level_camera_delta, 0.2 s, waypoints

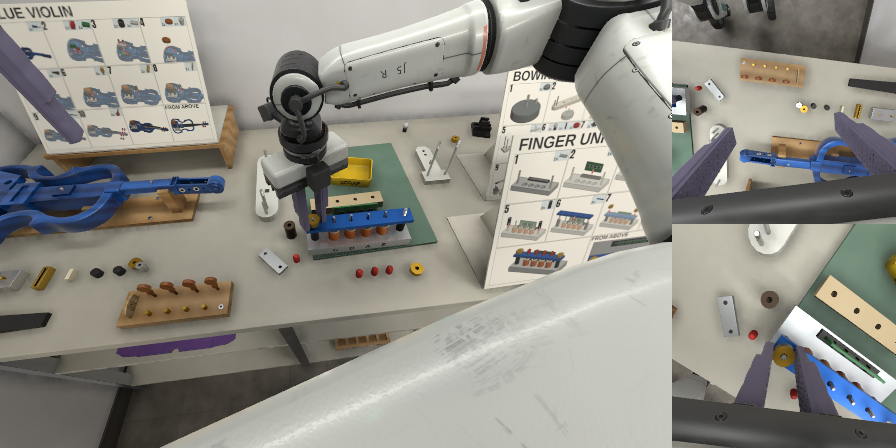R -46 407 318, 0 100 0, 82 0 57, 27. L -357 162 227, 0 100 0, -93 0 -37, 128. Base. Head -22 53. Camera 508, 0 80 60, 100 0 0

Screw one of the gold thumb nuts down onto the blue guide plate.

R500500500500531500495 L500500500 B500500500
